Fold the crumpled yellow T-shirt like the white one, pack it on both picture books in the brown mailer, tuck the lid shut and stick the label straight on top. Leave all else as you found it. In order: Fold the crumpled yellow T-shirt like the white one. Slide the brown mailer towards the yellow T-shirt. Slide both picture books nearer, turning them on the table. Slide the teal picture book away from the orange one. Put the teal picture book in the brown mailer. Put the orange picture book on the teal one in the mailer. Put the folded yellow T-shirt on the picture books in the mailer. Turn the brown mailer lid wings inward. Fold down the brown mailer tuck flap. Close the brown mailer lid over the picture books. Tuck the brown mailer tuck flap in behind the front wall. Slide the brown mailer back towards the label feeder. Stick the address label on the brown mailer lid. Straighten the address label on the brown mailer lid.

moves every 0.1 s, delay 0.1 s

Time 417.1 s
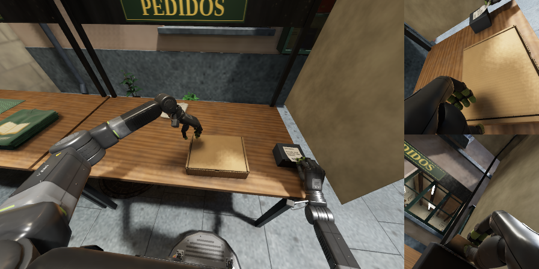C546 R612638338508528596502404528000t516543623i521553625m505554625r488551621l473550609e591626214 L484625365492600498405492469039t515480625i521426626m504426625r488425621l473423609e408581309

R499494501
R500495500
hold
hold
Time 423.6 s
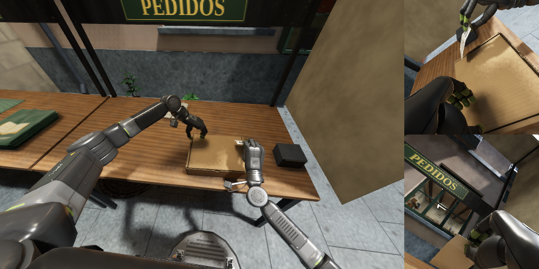C546 R545618348505535594502406535000t515543623i521553625m504553625r488546620l473550609e589629231 L490629367498600500400498493039t515480625i521426626m504426625r488425621l473423609e416583311

R460504503e474509514 L503501500500504499500
R460503504500499500500 L503501500500504499500
R461503504 L504501501501504499500
R466503503500499500500 L504501501501504499500
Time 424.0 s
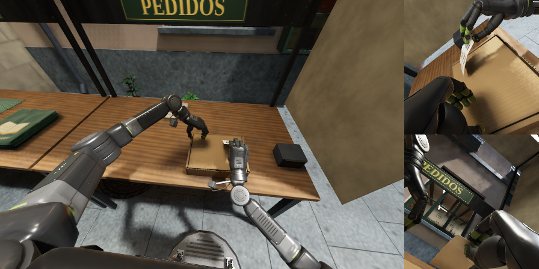C546 R530620349505534594501406534000t515542623i520553625m504553625r488546620l473550609e578632236 L491630367499600500400499499039t515480625i521426626m504426625r488425621l473423609e418584312

R473503502500499500500 L503500500500503499500
R480502501e489500510 L503500499500502499500
R485500500e495499510
hold
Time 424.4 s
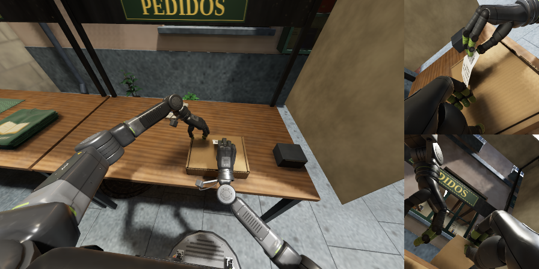C546 R518621350504535594501406535000t515542623i520553625m504553625r488546620l473550609e570634239 L493630368501600500400501503039t515480625i521426626m504426625r488425621l473423609e421584312

R498499500
hold
hold
hold
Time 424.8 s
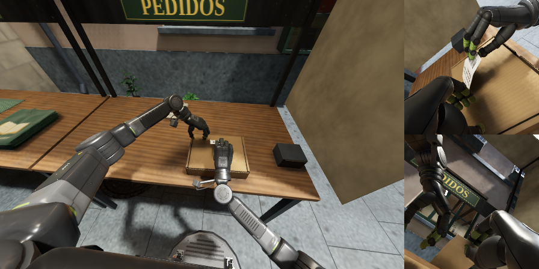C546 R516622351504535594501406535000t515542623i520553625m504553625r488546620l473550609e570634241 L493630368501600500400501504039t515480625i521426626m504426625r488425621l473423609e421584312

L500499499500501500500
R501499498
hold
R502499498
hold
